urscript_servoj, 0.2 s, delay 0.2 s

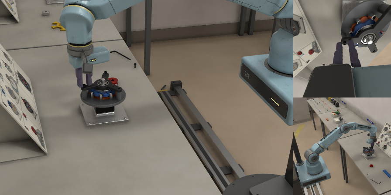R joints -10 61 -17 55 -6 78 50, 738 39 118, 0 0 -100, -97 -23 0, 15. Torso joints 531. Base. Camera 921 1213 743, -26 -83 -49, -96 29 2
servoj([-0.1802, 1.0603, -0.2986, 0.9654, -0.1026, 1.3628, 0.8676])
rq_move(203)
set_torso([0.531])
set_base([0.000, 0.000, 0.0000])

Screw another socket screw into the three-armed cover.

servoj([-0.1297, 1.0427, -0.1604, 0.9775, -0.2233, 1.3367, 0.3538])
set_base([0.000, 0.000, -0.0001])
